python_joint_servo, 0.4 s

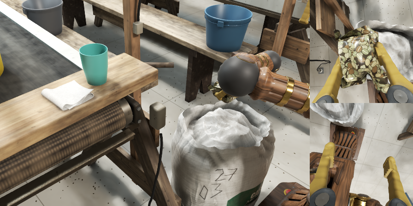R joints 131 36 87 101 127 103 -111, 375 -145 957, 0 0 -100, 0 -100 0, 100. L joints 111 41 65 128 56 75 100, 478 164 725, 61 6 -79, 9 -100 0, 51. Torso joints 133. Camera -31 983 1344, 59 -55 -59, -68 -74 1
right.servo_j([2.294, 0.620, 1.514, 1.758, 2.211, 1.804, -1.943])
right.gripper.move(0.100)
left.servo_j([1.944, 0.709, 1.135, 2.227, 0.985, 1.305, 1.741])
left.gripper.move(0.051)
torso.move(0.133)

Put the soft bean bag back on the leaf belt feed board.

right.servo_j([2.295, 0.621, 1.514, 1.759, 2.211, 1.804, -1.943])
left.servo_j([2.152, 0.951, 1.161, 2.271, 1.119, 1.312, 1.504])
left.gripper.move(0.041)
